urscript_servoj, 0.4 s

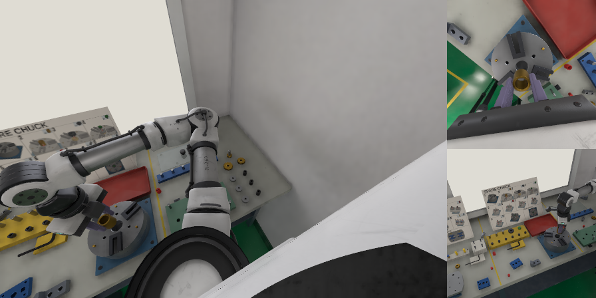R joints 26 92 -80 132 98 -96 46, 513 224 1002, 0 -1 -100, 86 -50 1, 33. Torso joints 682. Base. Head -26 49. Camera 240 -34 1471, 60 -29 -75, -44 -90 0
servoj([0.4586, 1.6107, -1.3944, 2.2979, 1.7165, -1.6810, 0.8059])
rq_move(178)
set_torso([0.682])
set_base([0.000, 0.000, 0.0000])
set_head([-0.4504, 0.8485])

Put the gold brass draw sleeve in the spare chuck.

servoj([0.4535, 1.6033, -1.4035, 2.2971, 1.7070, -1.6757, 0.8049])
rq_move(201)
set_base([0.000, 0.000, 0.0001])
